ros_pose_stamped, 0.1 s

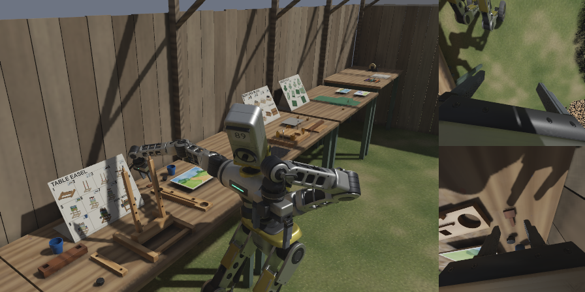R 160 -763 59, -36 -12 -93, 30 -95 0, 51. L 326 397 404, 0 0 -100, 0 100 0, 110. Base. Camera 972 1002 1036, -56 -74 -38, -79 61 0
right_pose: {position: {x: 0.1595, y: -0.7628, z: 0.0589}, orientation: {x: 0.970, y: 0.151, z: -0.188, w: 0.031}}
right_gripper: {position: 0.0505}
left_pose: {position: {x: 0.3257, y: 0.3974, z: 0.4039}, orientation: {x: 0.000, y: 1.000, z: 0.000, w: 0.000}}
left_gripper: {position: 0.1100}
base: {forward: 0.0000, left: 0.0000, turn_left: 0.000}

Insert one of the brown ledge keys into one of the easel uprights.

right_pose: {position: {x: 0.1585, y: -0.7608, z: 0.0389}, orientation: {x: 0.969, y: 0.158, z: -0.185, w: 0.030}}
